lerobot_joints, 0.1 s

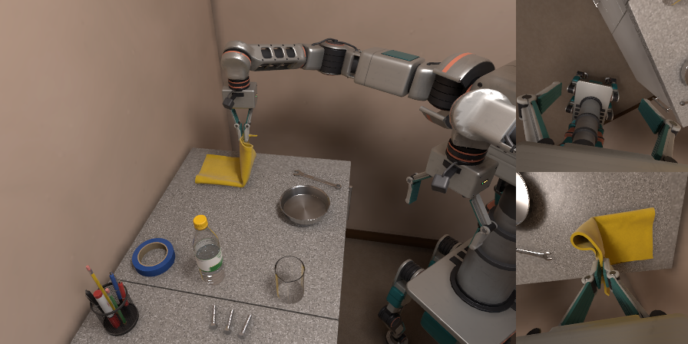R joints 102 68 -86 70 -139 129 -97, 549 -645 145, 2 -2 -100, 78 -63 3, 5. L joints 117 10 -89 99 -102 112 -127, 419 -15 211, 0 0 -100, 0 -100 0, 144. Torso joints 280. Camera 991 261 817, -36 -68 -64, -85 52 -7
{"right_j1.pos": 102.0, "right_j2.pos": 68.5, "right_j3.pos": -85.5, "right_j4.pos": 69.8, "right_j5.pos": -139.0, "right_j6.pos": 129.4, "right_j7.pos": -96.5, "right_grip.pos": 4, "left_j1.pos": 116.8, "left_j2.pos": 9.9, "left_j3.pos": -88.5, "left_j4.pos": 98.6, "left_j5.pos": -101.5, "left_j6.pos": 112.2, "left_j7.pos": -127.2, "left_grip.pos": 100, "t1.pos": 280.1}

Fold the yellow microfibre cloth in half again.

{"right_j1.pos": 101.3, "right_j2.pos": 67.8, "right_j3.pos": -85.4, "right_j4.pos": 68.1, "right_j5.pos": -138.9, "right_j6.pos": 127.2, "right_j7.pos": -96.4, "right_grip.pos": 0, "left_j1.pos": 116.8, "left_j2.pos": 9.9, "left_j3.pos": -88.5, "left_j4.pos": 98.6, "left_j5.pos": -101.5, "left_j6.pos": 112.2, "left_j7.pos": -127.2, "left_grip.pos": 100, "t1.pos": 280.2}
